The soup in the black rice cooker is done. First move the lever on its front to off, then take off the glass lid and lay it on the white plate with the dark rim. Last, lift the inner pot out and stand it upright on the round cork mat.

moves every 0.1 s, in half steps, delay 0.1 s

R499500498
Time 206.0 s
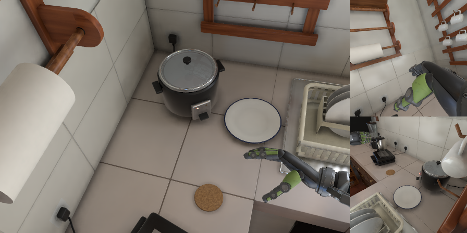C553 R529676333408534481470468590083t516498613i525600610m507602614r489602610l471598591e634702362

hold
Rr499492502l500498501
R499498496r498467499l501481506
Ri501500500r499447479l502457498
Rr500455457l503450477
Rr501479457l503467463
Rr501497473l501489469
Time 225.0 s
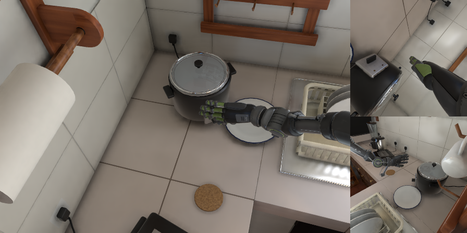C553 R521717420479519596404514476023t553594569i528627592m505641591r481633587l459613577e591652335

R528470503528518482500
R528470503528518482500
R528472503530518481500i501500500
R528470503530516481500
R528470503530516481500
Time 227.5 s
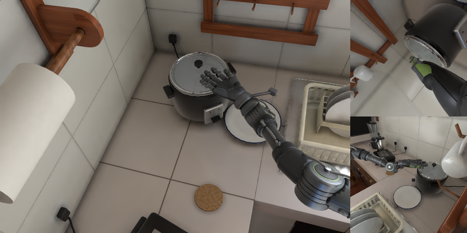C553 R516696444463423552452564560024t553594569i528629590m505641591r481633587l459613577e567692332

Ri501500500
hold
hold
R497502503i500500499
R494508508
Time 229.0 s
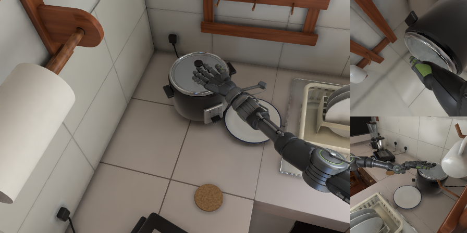C553 R510699452461423551453564561024t553594569i528629590m505640591r481633587l459613577e576701345

R501484496i500503496
R501480496i500502496m500501500
R502478495i500502496m500498503
R502480495i500502496
R502484495i500500499m500497504
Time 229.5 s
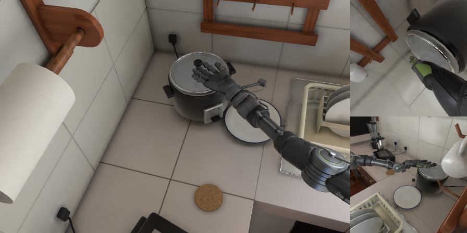C553 R510696452460424551453565560027t553594569i528630589m505644586r481633587l459613577e575699344

Rm500496505
Rm500495506
Ri500500499
Ri500503497m500495506
Rm500494506
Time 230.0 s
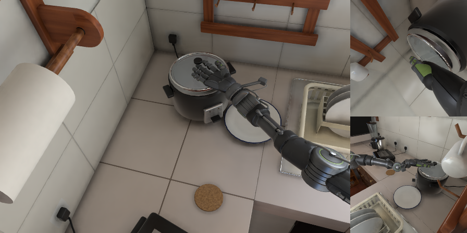C553 R510695452461424551453565560025t553594569i528628591m505642589r481633587l459613577e575698344

Rm501494506
R507494489i500501499m501495506
R511494483i500501498m501495506
R517494475
R521494469
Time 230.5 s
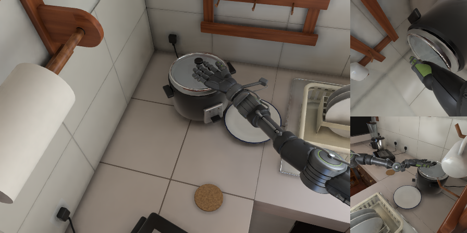C553 R511695450460424551453565560025t553594569i528630589m505640591r481633587l459613577e571696339

R523494469
R526494470i500500499
R526496472
R524494471i500500499m500497503
R520494472i500500499m500497503
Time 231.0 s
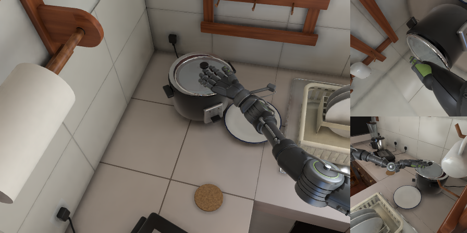C553 R516695444460424551453565560023t553594569i528628591m505639592r481633587l459613577e566691331

R516494478i501503496
R510500486
R506506492
R503510497
R501510497i500503496m500497503
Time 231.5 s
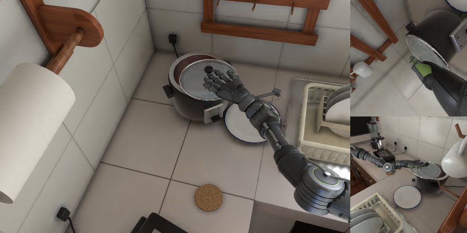C553 R519696440460424551453565560024t553594569i529629591m505640592r481633587l459613577e564690327

R501506497
hold
R506498492m499498502
R510498486m499499501
R516494480499500503500
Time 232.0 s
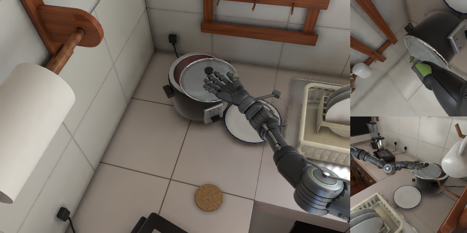C553 R520698439461423551453564561024t553594569i528629590m505639593r481633587l459613577e564691327

R523486475496502506500i500500499
R523470481490504514500
R518452492484506522500m500499501
R515448501481508530500i500503496
R514454504479508532500m500497504
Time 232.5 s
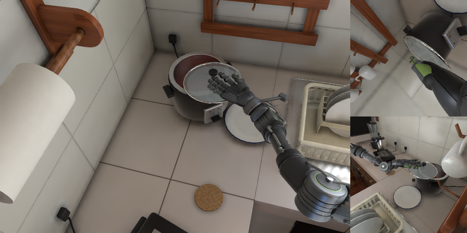C553 R524693436469425558449565557024t553594569i528628592m505642589r481633587l459613577e563684321

R511470502477508531500
R510482503477508531500
R509488501477508531500
R509490501479508531500m499495506
R509492501479508531500m498495506
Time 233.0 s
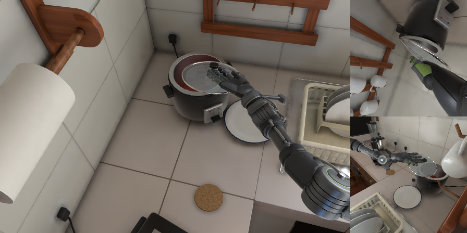C553 R528687438496435576434559547025t553594569i528629590m506642589r481633587l459613577e565675319

R510494503477508531500m499497503
R510494505477508531500m500501498
R510496505476508529500m500503497
R510496503478508527500
R507494502481508526500
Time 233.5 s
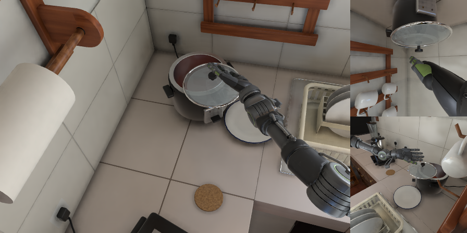C553 R531686440516452586424549542024t553594569i528629590m505639592r481633587l459613577e567671319

R507492502486506522500m500500499
R504496501488504515500m500501498
R504496499
R503496497499500503500m500501498
hold
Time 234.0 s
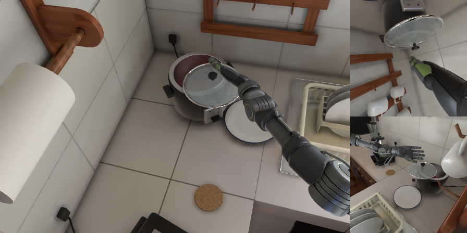C553 R532686441527466590418542540024t553594569i528629590m505639593r481633587l459613577e567670319

Rm500501498
R501498497500500500500m500502497
Ri500500499
Rt501500500i501502497m500499500l499501498
Rt512490507i500498503m500497503r500497503
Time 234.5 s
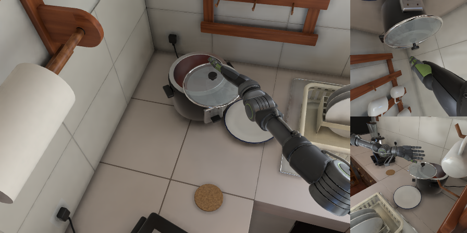C553 R532686441527467590418541539023t553594569i528629591m505638594r481633587l459613577e568670319

Rt519468522i499488511m501488510r501475517l500491508
Rt507444536i498481514m502480513r504435513l506460516
Rt475428540i498479514m502475513r506420481l513437497
Rt448432526i499482509m501477508r505441463l514443473
Rt453455511m500486504r503477466l516473465
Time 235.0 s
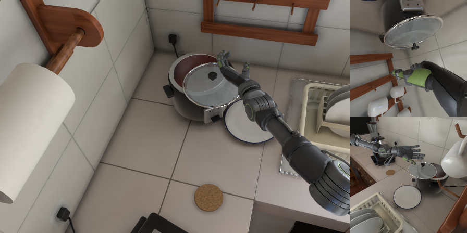C553 R532686441527467590418541539060t557533610i526607607m507612612r486556591l461556587e568670319

Rt471475499r501496485l507495482
Rt488489498r500499495l501500493
R501498497499500503500t495499499i500496501m500495500r500500496l500500497
R497502497492500507500t498508499i500491502m500490500
R490506497484498514500t499511499i500489502m500488500
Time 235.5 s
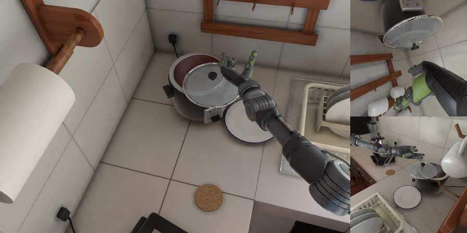C553 R532686441527468591417541539081t516500614i526594612m506600614r488546565l474544559e568670319

R485508499477498520500t500510499i500494501m500488500
R483510500475498526500t500505500i500498500m500495500
R483512500473496526500t500505500m500495500
R483514500473496526500t500505500
R483512500473496526500t500502500i500502500m500499500
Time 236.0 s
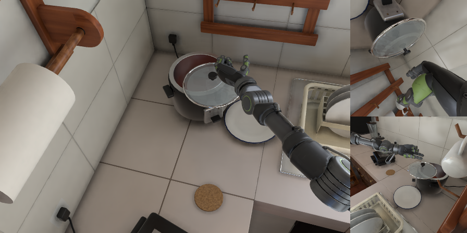C553 R528691442529494596409531529055t516512613i525581614m506587614r488546564l474544558e569669321

R480512498473496526500t500502500i500504500m500498500e490528508
R480512498473498526500e493526511
R480512498473496526500e501514516
R485510501473496526500t500501500e508502525
R485510501473496526500e512500528
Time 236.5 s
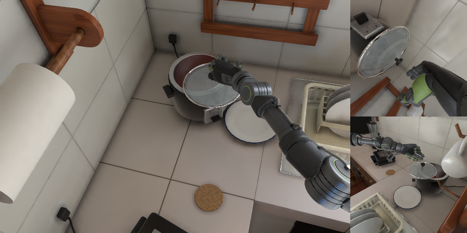C553 R522695442524524594403514521053t516515613i525583614m506585614r488546564l474544558e568674324

R484512501473498526500e515500531
R484514501473498526500e516502533
R484512501473496526500
R484512501473496526500
R484512501473496526500
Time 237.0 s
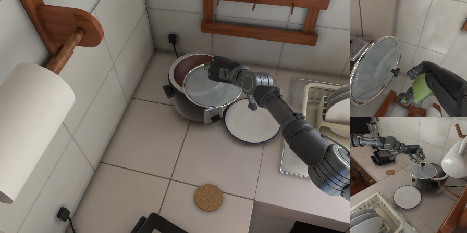C553 R517701443511554584402494517053t516515613i525584614m506584614r488546564l474544558e572674333

R485514501475496526500
R487512500480498522500
R491508499484498516500
hold
R501498497497498503500
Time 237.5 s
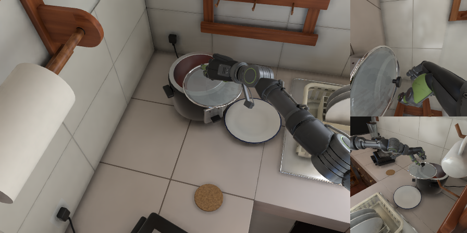C553 R514704444500568574403481517053t516515613i525584614m506584614r488546564l474544558e576676339

hold
R501496497500500500500
hold
R503498497
hold
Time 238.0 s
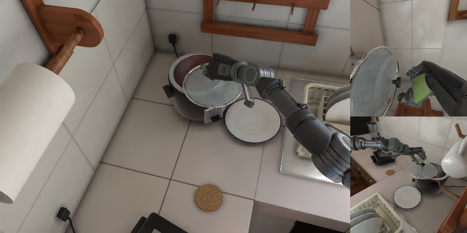C553 R513704444499568573403481517053t516515613i525584614m506584614r488546564l474544558e576677340

hold
R500504500t500503500i500498500m500498500
R497514503498500501500t500505500i500497500
R496524508496502501500t500502500i500499500
R494526508496502499500t500504500i500498500m500498500
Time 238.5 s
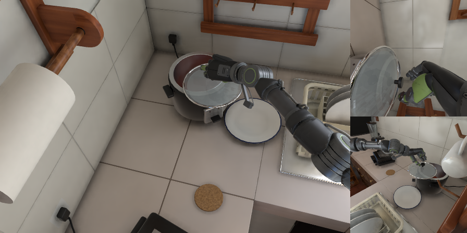C553 R513706445499569572403481518046t516518613i525579614m506583614r488546564l474544558e576678341

R494522508t500510499i500496500m500494500r500500498l500500498
R495516504498502501500t500504500i501494500m501495500r500499500l501500500
R500508500t500503500i501494500m501495500r500500501
R501500497t500502501i501495500m500495500r500500501l500500501
Ri500499500m500495500
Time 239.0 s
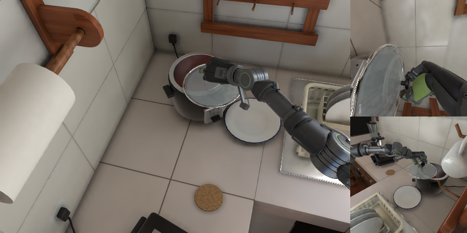C553 R512711447501571571404481520033t516524613i526571614m507576614r488546564l475544558e579685347

Rt500504500i500501500m500495500
Rt500505500m500495500
Rt500506500m500495500
Rt500500499m500495500
Rt500505498i499496499m500498499
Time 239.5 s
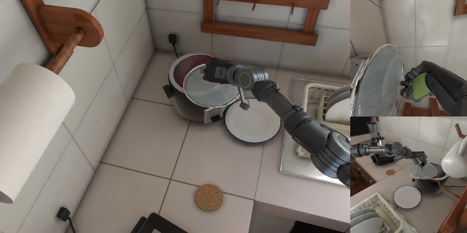C553 R512711447501571571404481520027t516528614i526571614m507570615r488546564l474544558e579685347

Rt501512496i499493499m500496498r500500498l500500498
Rt502520494i499492499m499494497l501500498
Rt502520494r500500498l501500498
R502494495r500500498l501500498
R502484495m500493498r500500498
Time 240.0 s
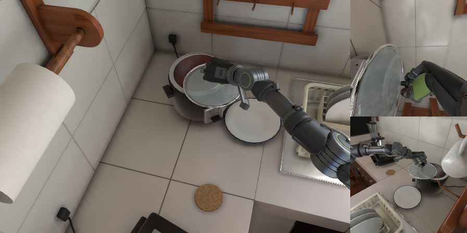C553 R512712447501571571404481520023t516529613i525568614m506569614r488546562l475544556e579685347

R504470492r500500498l500500498
R506462492
R505464490r500500498l500500498
R504476492
hold
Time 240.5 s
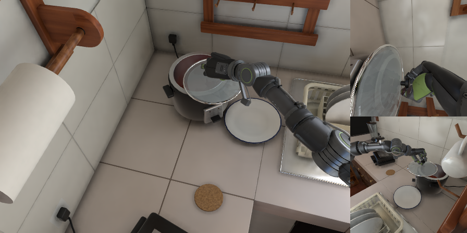C553 R512705446500571571404481519023t516529613i526568614m506570614r488546559l475544553e580683347

Rr500500498l500500499
hold
hold
hold
R518492490500504500500r500501499l500501499
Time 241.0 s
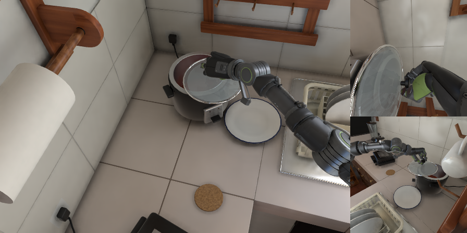C553 R512705446501571571404481520023t516529613i526568614m506570614r488546557l475544552e580683347

R535494484500512500500
R555494470500520500500e460444427
R574494464500528500500
R593494462502534499500t502517495i499493499r500501499l500501500
R603496462499538498500
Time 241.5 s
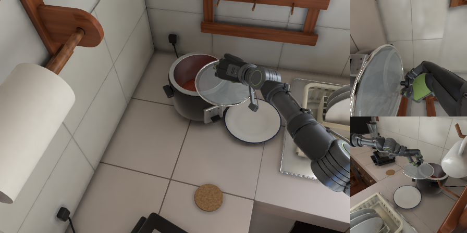C553 R525705441512571570408481535023t516529613i526568614m506570614r488547556l475545551e573672333

R609498460499540498500
R607500461499540498500e479494433
R592526466500536500500e479510450
R569558474500528500500e484516472
R540588486499516498500e489518499
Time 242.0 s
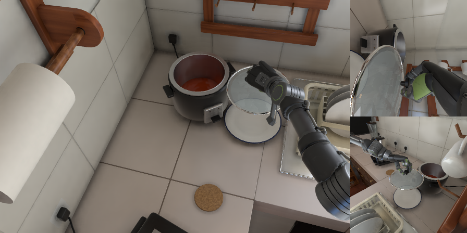C553 R552711432534571562426480564023t516529613i526568614m506570614r488548556l474546551e568666314

R515602495499508498500e480542509
R502608499
R497608499
R489596499
R487582505
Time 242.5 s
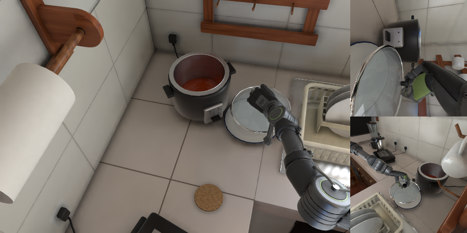C553 R553737432537571560428482567023t516529613i526568614m506570614r488548556l474546551e562681315

R486564507
R486548507
R487534505
R494526500
R499512498
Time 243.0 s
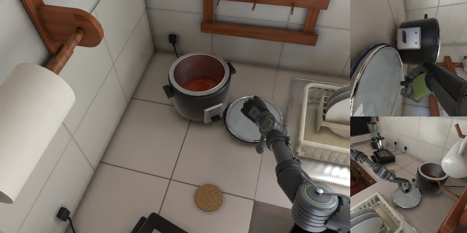C553 R549753435537571560428482567023t516529613i526568614m506569614r488548556l474546551e561697319

hold
R501498496
hold
Rt502516495i499494499m500494498
Rt501507498i500497499m500497499
R501496497t500499500i500501500m500501500
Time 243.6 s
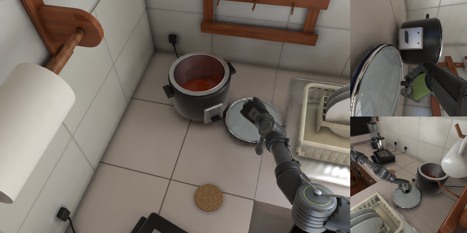C553 R549753435537571560428481567024t516529613i526568614m506569614r488548556l474546551e561698319

Rt500499500
Rt500499500i500502500m500502500
Rt500499500i500503500m500503500
Rt501498499i500505500m500504500
Rt501492499i500514500m500510500r500498502l500500501
Rt501489499i500519499m500511500r500499503l500499504
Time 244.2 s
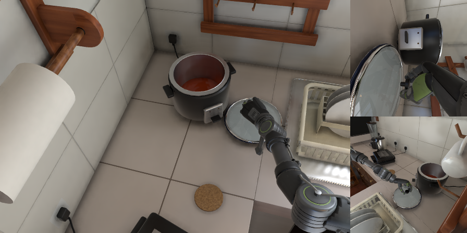C553 R549753435537571560428481567031t516524613i526570614m507574614r488548556l474546551e561697319

Rt500493500i500514499r500499506l500499503
Ri500506499
Ri500502500l500499503
Ri500501500r500500503l500499504
hold
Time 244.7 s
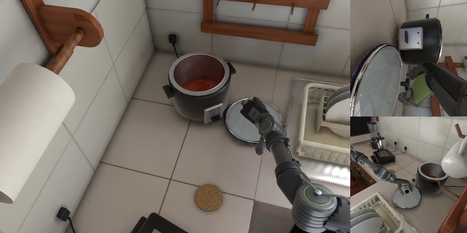C553 R549753435537571560428481567051t516516613i525582614m507584614r488546562l474544556e561698319

R501496497
hold
R501494497
R501486497
R501472497t500501500i500499500m500499500
R497450497501500502500t500505500i500495500m500495500e504448505
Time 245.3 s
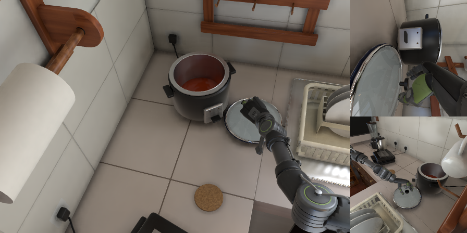C553 R549752435537571560428481567051t516516613i525583614m507584614r488546564l474544558e561697319

R491426499500500506500e511422507
R478416499496498514500i500498500m500496500e520412514
R463420502494498525500t500503500e529414522
R451428504492498532500
R447434506491498535500
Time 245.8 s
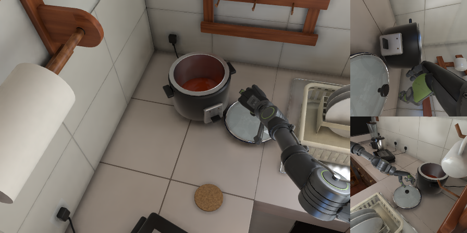C553 R543733435526577558430473566041t516521613i525579614m507579614r488546564l474544558e567674323

R446438504492498537500
R444438504492496537500
R444440504492496537500i500503500
R445442506491498535500t500503500i500502500m500499500r500500499
R450468509491498524500t500499500i500503500m500500501r500499500
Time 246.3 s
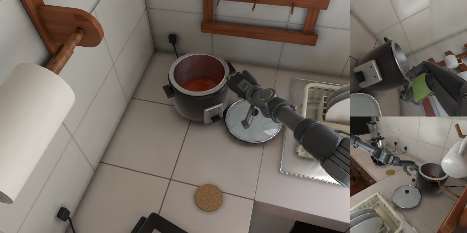C553 R529719437501585553439459568041t516522613i525580614m507578614r488546564l474544558e577663331

R459488516491498511500t500500501i500497500r500499500
R467506522490498501500t500499500i500497500r500500501
R472510524489500499500r500501500
R479518520489500498500i500499500m500500499
R484520514490498495500t500503500i500503500m500498499
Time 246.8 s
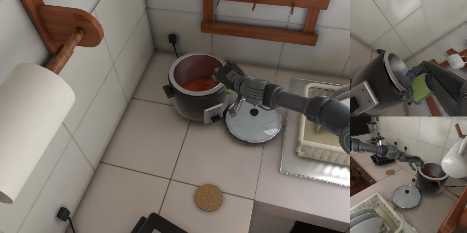C553 R518717442493589545443459571040t516522613i525579614m507579615r488546564l474544558e591669350

R493514509t501509499i500500501m500495499r500500498l500500499
Rt500499500m501500500r500499500l500501500
Rt500497500i500497500m500502500l500501500
Rr500500501l500500501
R501498496500500500500m500501500
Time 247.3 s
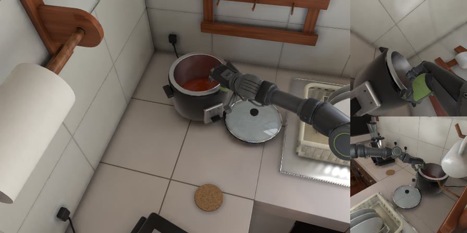C553 R516720444494591540442464573037t516524613i525578614m507577614r488546563l474544558e590678353

hold
R501502497
R502510495497500497500
R504520494491500493500
R504528494489500491500
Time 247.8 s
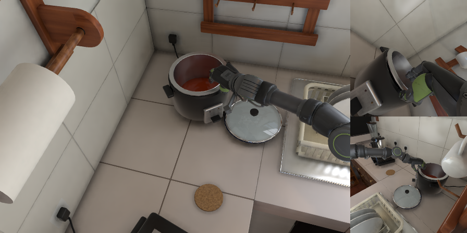C553 R516721444495592539441466573038t516522613i525575614m507578614r488546564l474544559e589679353

R506528492489500493500t500504500i500495500m500496500
R505520490491500493500i500494499
R507512489494500494500t500504500i500499500m500496500
Rt500504500i500501500m500496500
Ri500504500m500496500
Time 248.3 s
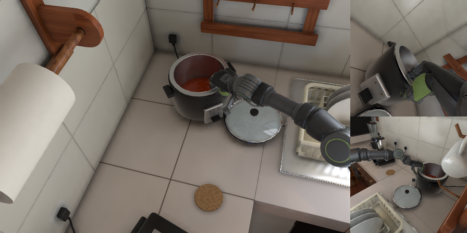C553 R517728443502595531439476576031t516526613i525572614m507574614r488546564l474544559e586686353

Rt500503500m500496500
Rt500503500i500502500m500501500
Rt500503500i500504500m500501500
Rt500503500i500504500
Rt500503500
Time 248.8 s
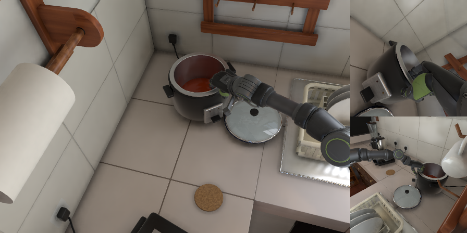C553 R517728443502595531439477576029t516530613i525577614m507573614r488546564l474544559e587686353

Rt500503500i500503500
Rt500503500
Rt500503500i500502500
Rt500503500
Rt500503500
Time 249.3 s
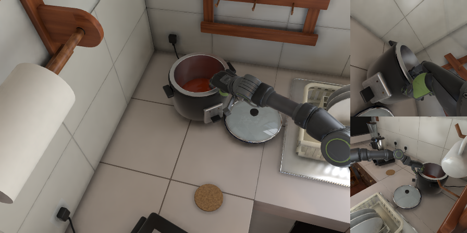C553 R517728443502595531439477576027t517534613i525582614m507574614r488546564l474544559e587686353

Rt500503500
R501496497t500503500
R501492497t500503500
R501488497t500501500m500499500
R503484497t500505498i500497500m500497499r500500499l500500499
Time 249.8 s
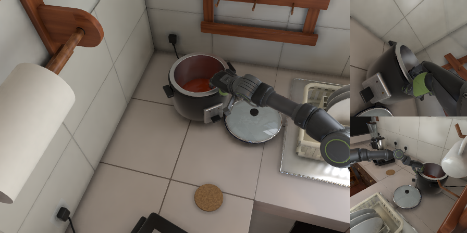C553 R517728443502595531439477576024t517537613i525582614m507574614r488546564l474544559e586687353

R503486497t501511496i500494500m500494499r500500498l500500498
R503486497t502515494i500493500m499492498r500500498
R501486496t502512495i500495500r500500498l501500498
R501484496t501510496i500496500m499492498r500500498l501500498
R502486495r500500498
